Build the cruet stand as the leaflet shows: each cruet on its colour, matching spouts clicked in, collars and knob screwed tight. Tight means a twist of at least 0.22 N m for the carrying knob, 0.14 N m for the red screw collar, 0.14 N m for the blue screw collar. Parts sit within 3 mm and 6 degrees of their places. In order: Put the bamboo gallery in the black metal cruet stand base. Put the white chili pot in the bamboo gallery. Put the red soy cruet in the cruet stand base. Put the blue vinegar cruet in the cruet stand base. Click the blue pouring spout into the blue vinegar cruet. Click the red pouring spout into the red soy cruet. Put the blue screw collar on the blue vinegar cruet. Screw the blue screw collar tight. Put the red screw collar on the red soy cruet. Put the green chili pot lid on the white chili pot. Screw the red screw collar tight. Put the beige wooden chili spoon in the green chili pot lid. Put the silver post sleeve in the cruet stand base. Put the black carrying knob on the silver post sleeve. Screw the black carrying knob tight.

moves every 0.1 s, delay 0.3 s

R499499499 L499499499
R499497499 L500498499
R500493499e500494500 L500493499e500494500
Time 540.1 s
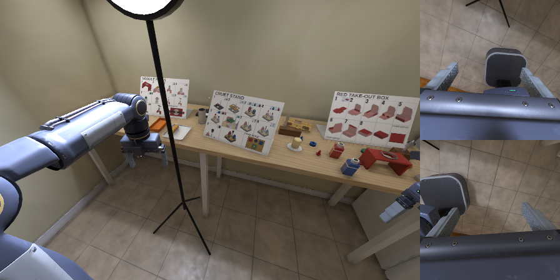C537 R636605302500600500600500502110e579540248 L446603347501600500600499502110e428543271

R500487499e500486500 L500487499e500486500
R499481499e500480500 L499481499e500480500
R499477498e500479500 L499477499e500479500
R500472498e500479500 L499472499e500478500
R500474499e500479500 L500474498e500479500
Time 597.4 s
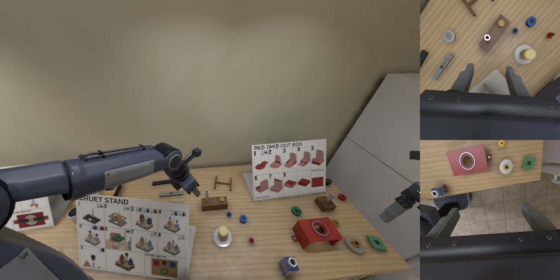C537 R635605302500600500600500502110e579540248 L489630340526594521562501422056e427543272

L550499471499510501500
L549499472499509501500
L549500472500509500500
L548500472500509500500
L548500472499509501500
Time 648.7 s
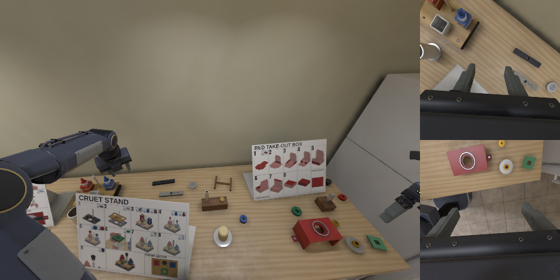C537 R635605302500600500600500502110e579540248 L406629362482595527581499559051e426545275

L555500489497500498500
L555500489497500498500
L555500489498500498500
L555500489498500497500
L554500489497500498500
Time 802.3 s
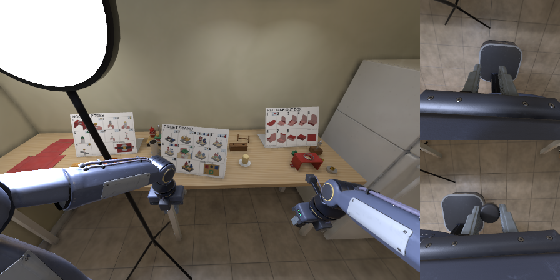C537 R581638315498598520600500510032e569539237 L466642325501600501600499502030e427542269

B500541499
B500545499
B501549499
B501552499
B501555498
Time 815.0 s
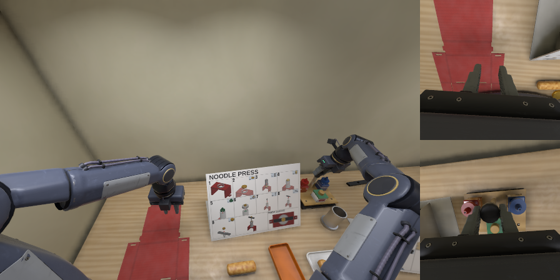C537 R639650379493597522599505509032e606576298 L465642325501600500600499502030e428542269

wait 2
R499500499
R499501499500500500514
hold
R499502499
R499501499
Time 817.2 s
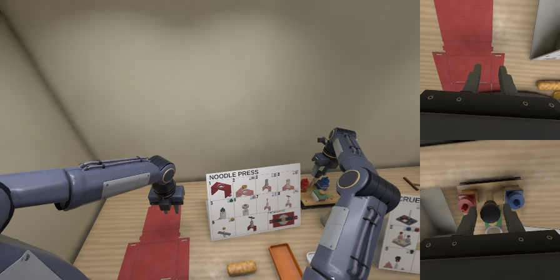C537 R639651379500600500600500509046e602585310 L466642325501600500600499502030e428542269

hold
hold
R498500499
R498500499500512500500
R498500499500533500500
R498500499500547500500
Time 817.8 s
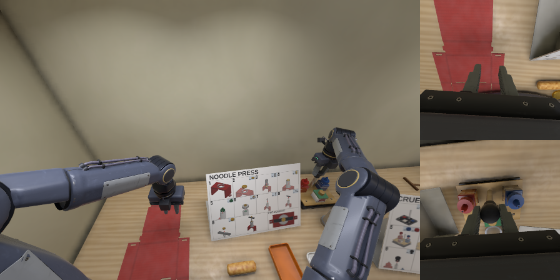C537 R639651379501600500600499509032e602585310 L466642325501600500600499502030e428542269

R498500499500551500500
R498500499501553500500
R498501498501553500500
R498501498500553500500e499501501
R498501499500552501500
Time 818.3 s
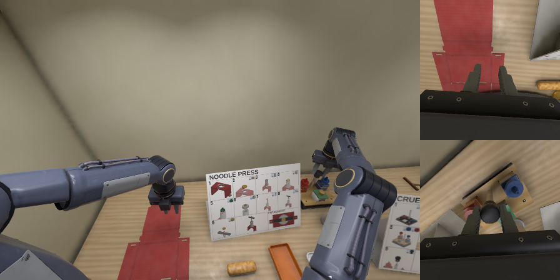C537 R639651379500600500582499442032e600584311 L466642325501600500600499502030e428542269

R498501499500553501500
R498501499500552500500
R498501499500552500500
R498501499501553500500
R498501499501552500500
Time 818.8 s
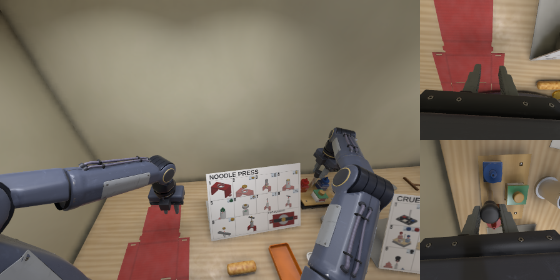C537 R639651379500600500505499400032e600584311 L466642325501600500600499502030e428542269

R498501500500552500500
R498501500500552500500
R498501500501553500500
R498501500501552500500
R498501500500553500500
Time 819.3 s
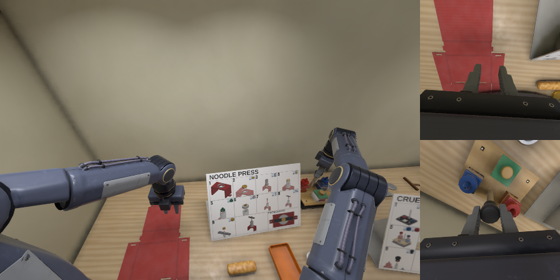C537 R639651379500600499420500440032e597584313 L466642325501600500600499502030e428542269

R498501500500541500515
R498501500500519500513
hold
hold
R499501500500500500500
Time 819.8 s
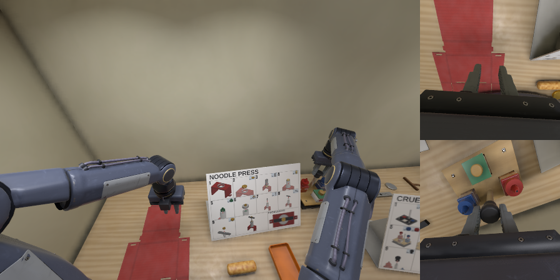C537 R639651379500600500405500530032e595584314 L466642325501600500600499502030e428542270

R500498498
hold
hold
hold
hold
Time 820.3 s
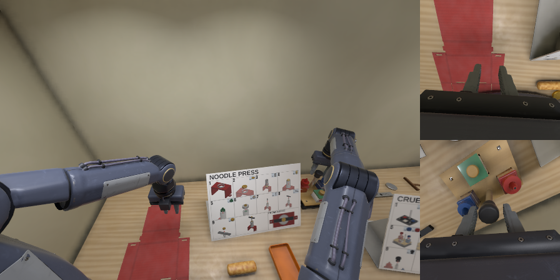C537 R638651379499600499405500532045e595584314 L466642325501600500600499502030e428542269

R499499499
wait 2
R499499499501478500500
R499499499501456500500
R499499499500448499500
R499499499500447499500
R499499499500448500500
R499499498500446500500
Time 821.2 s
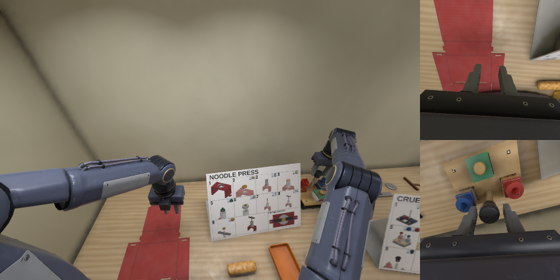C537 R638651379500600500400500490045e596583313 L466642325501600500600499502030e428542269

R499499499500448500500
R499499499500448500500
R499499499500447500500
R499499499500446500500
R499498498500448500500
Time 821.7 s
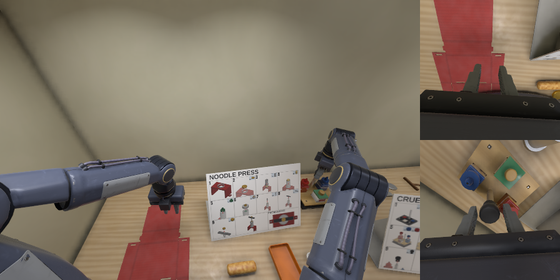C537 R639651379500600500445500416045e598583312 L466642325501600500600499502030e428542269

R499499498500448500500
R499499499500447500500e507505498
R499499499500447500500
R500499499500447500500
R499499499500448500500
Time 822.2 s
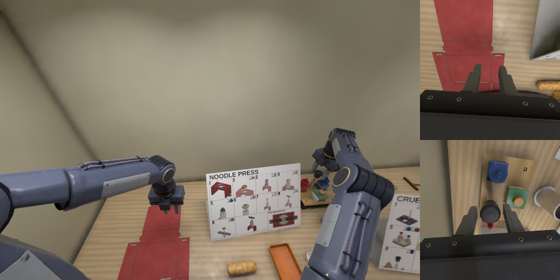C537 R639651379500600500540500408045e600584311 L466642325501600500600499502030e428542269

R499499499500448500500
R499498498500447499500
R499498498500447499500
R499499499500448500500
R499500499500447500500
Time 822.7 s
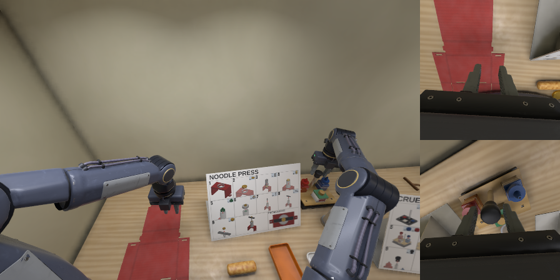C537 R639651379500600500599500484045e602585310 L466642325501600500600499502030e428542269

R499499499500447500500
R499498499500447500500
R499499499500447500500
R499499499500448500500
R499499499500448500500
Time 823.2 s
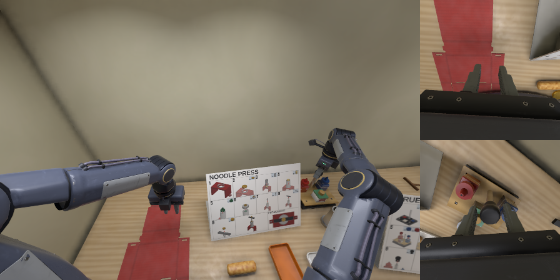C537 R639651379500600500559500581045e604586309 L466642325501600500600499502030e428542269

R499499499500447500500
R499498499501447500500
R499498498501447500500
R499499498500451500500
R499499499500470500500
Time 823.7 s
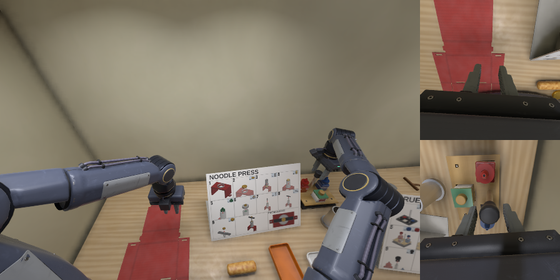C537 R638651379500600499474500597045e605587308 L466642325501600500600499502030e428542269

R499499499500489500500
hold
R499499499500500500460
R499499499500500500460
R499499499500500500460
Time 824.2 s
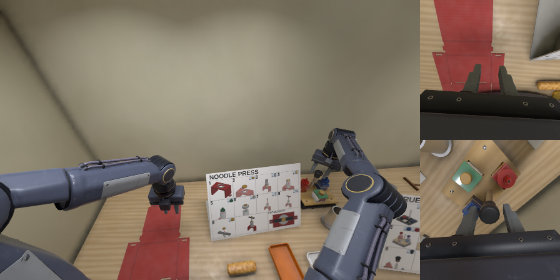C537 R638651379500600500420500559045e606588307 L466642325501600500600499502030e428542269

hold
R498498499501501500467
hold
R498498499500500500500
hold
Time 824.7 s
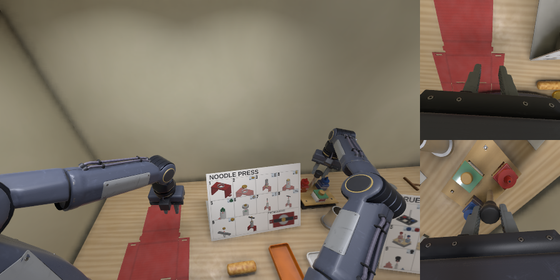C537 R639651379500600499419500559032e606588308 L466642325501600500600499502030e428542269

hold
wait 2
R498498499500522500500
R498498499500544500500
R498498499500552500500e499501501
R498499499500552500500
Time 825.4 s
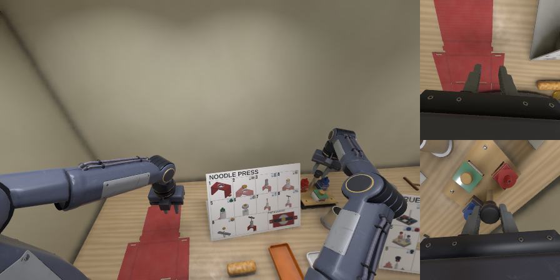C537 R638651379500600500422500563032e606587308 L466642325501600500600499502030e428542269

R498498499500552500500
R498498499500552500500
R498498499500553500500
R498498499500553500500
R498498499500552500500
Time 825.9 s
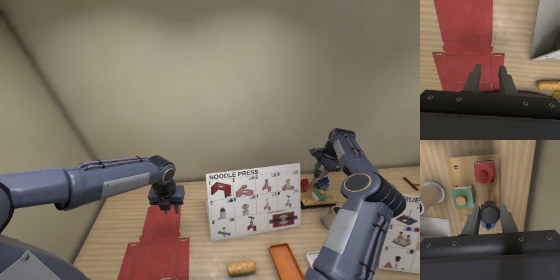C537 R638651379500600500498500600032e605587308 L466642325501600500600499502030e428542269

R498498499500552500500
R498498499500553500500
R498498499500552500500
R498498499500552500500
R498498499500553500500
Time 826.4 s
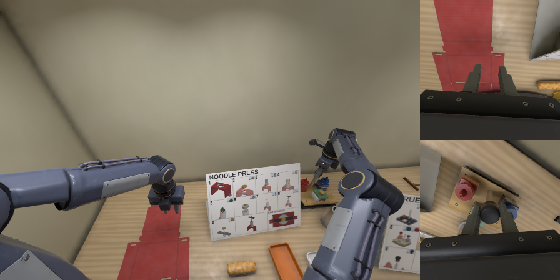C537 R639651379500600500583500555032e603585309 L466642325501600500600499502030e428542269

R498499499500554500500
R498498499500553500500
R498498499500552500500
R498498499500553500500
R498498499500553500500
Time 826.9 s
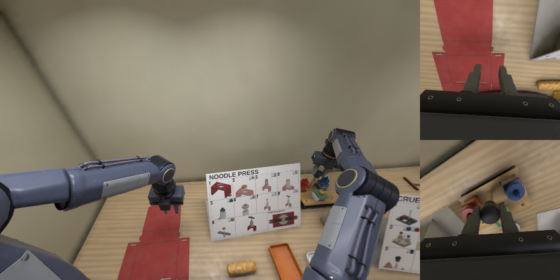C537 R639651379500600500592500460032e601584310 L466642325501600500600499502030e428542269

R498498499500553500500e499502502
R498499499500553500500
R498499499500552500500
R498499499500552500500
R498499499500552500500
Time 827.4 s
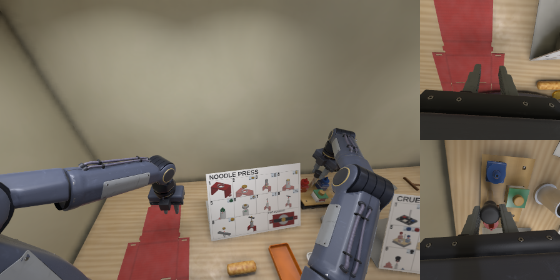C537 R639651379500600500516500401032e599584311 L466642325501600500600499502030e428542269

R498499499500552500500
R498499499500553500500
R498499499500553500500
R498499499500552500500
R498499499500553500500
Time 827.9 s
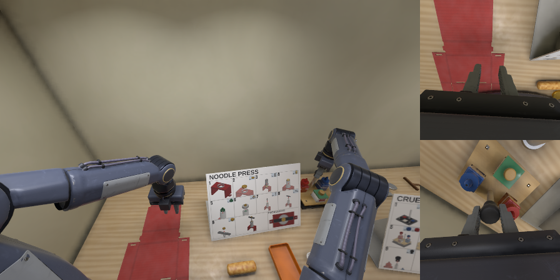C537 R639651379500600500427500432032e597584312 L466642325501600500600499502030e428542269

R498499499500549500514
R498499499500532500500
hold
hold
hold
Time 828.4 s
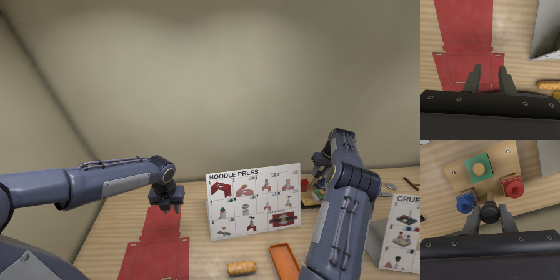C537 R638652379500600500403500523032e595584314 L466642325501600500600499502030e428542269

hold
hold
hold
hold
hold
hold
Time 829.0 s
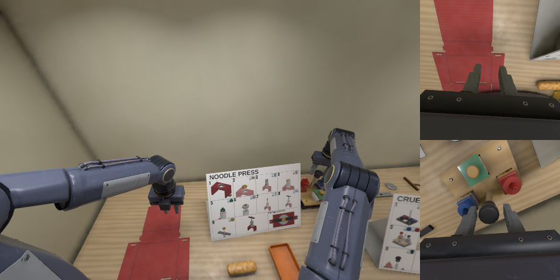C537 R638652379500600500405500532046e595584314 L466642325501600500600499502030e428542269

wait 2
R500499499500478500500
R500499499500456500500
R499499498500449500500
R499498498501448500500
R499498499501447500500
R499499499500446500500
R499499499500447500500
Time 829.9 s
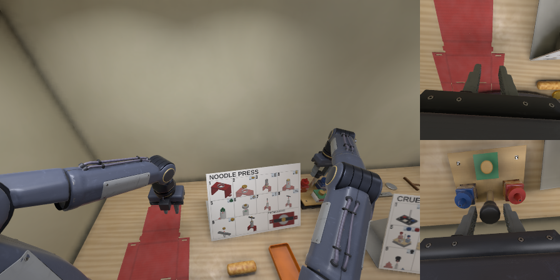C537 R639652379500600499402500481046e596584313 L466642325501600500600499502030e428542269

R499499499500448500500
R499499499500448500500
R499499499500448500500
R499499498500448500500
R499499498500448500500
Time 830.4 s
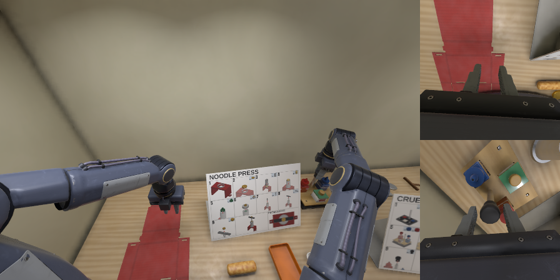C537 R639651379500600500464500407046e598584312 L466642325501600500600499502030e428542269

R499499499500447500500e506503497
R499499499500447500500
R499499498500447500500
R498499499500448500500
R499498499500447500500
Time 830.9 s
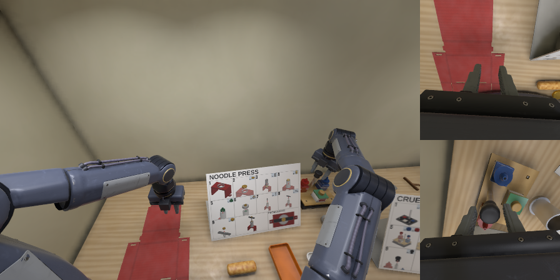C537 R639652379500600500557500418046e601584311 L466642325501600500600499502030e428542269

R499499498500448500500
R499499499500448500500
R499499499500447499500
R499499499501448500500
R499498499501447500500
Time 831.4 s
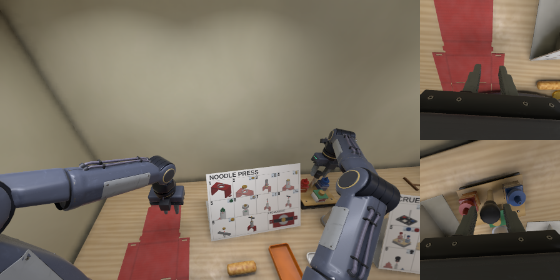C537 R639652379500600500600500503046e603585309 L466643325501600500600499502030e428542269

R499498499500446500500
R499499499500447500500
R500499499500448500500
R499499499500448500500
R499499499500447499500
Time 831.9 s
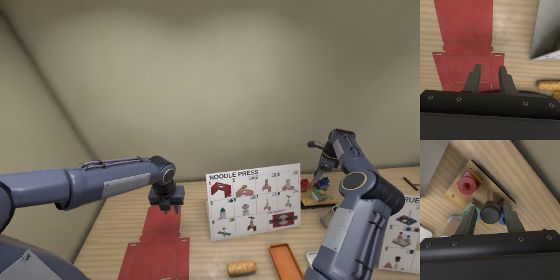C537 R639652379500600500542500591046e605587308 L466642325501600500600499502030e428542269

R499499499501446500500
R499498498500448500500e505505497
R499499498500451500500
R499499499500469500500
hold
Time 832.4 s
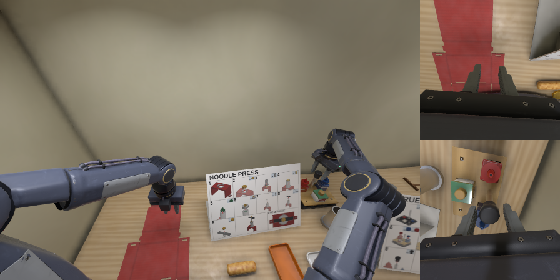C537 R638652379500600500456500590046e606587308 L466643325501600500600499502030e428542269

hold
R499499499501500500460
R499499499501500500460
R499498499500500500460
R499498499500500500462
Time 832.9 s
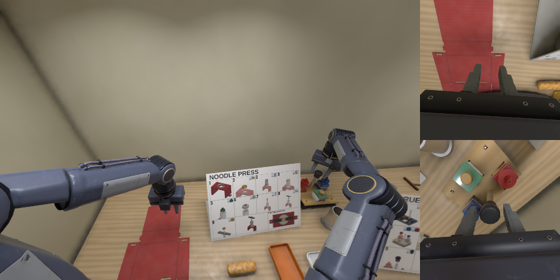C537 R639652379500600500420500560046e607588307 L466642325501600500600499502030e428542269

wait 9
R498498499
hold
hold
R498498499500522500500
R498498500500544500500
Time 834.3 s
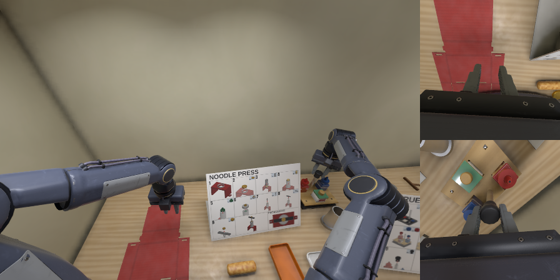C537 R638652379500600500420500559032e607588307 L466642325501600500600499502030e428542269

R498498499500552500500
R498498499500552500500
R499498499500553500500
R499498499500553500500
R499498499500552500500
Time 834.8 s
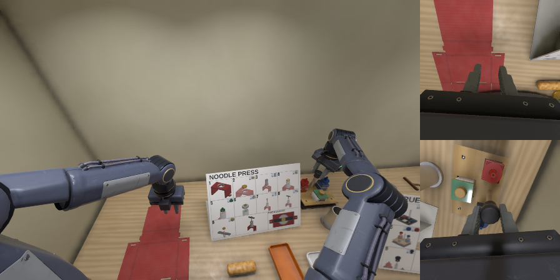C537 R638652379500600500469500595032e606587307 L466642325501600500600499502030e428542269

R498498500500553500500
R498498500500553500500
R498498500500553500500
R498498500500554500500
R498498500500553500500
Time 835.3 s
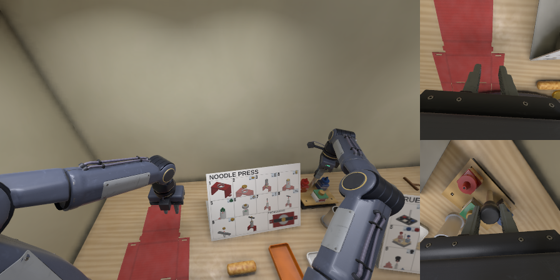C537 R639652379500600500563500578032e604586308 L466642325501600500600499502030e428542269

R498498499500553500500
R498498499500553500500
R498498499500552500500
R498498500500553500500
R498498500500553500500e499502501
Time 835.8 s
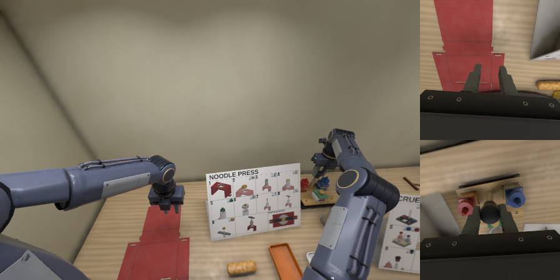C537 R639652379500600500598500479032e602585310 L466642325501600500600499502030e428542269

R498498500501553500500
R499498499501552500500
R499498499500552500500
R499498499500552500500
R498498499500553500500
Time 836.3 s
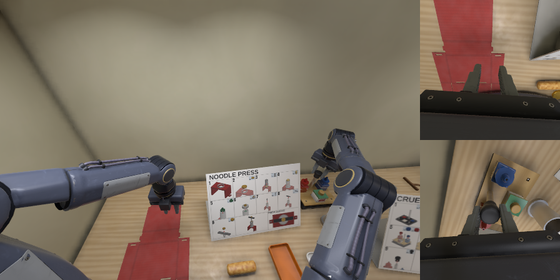C537 R639652379500600500545500410032e601585311 L466642325501600500600499502030e428542269

R498498499500552499500
R498498499500553499500
R498498499500553500500
R499498499501552500500
R499498499500552500500
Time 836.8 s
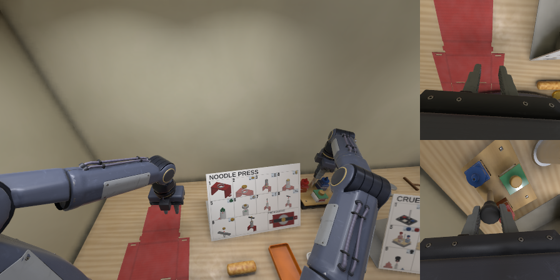C537 R639652379500600499441500419032e598584312 L466642325501600500600499502030e428542269

R499498499500553500500
R499498499500553500500
R499498499500549500514
R499498499500531500500
hold
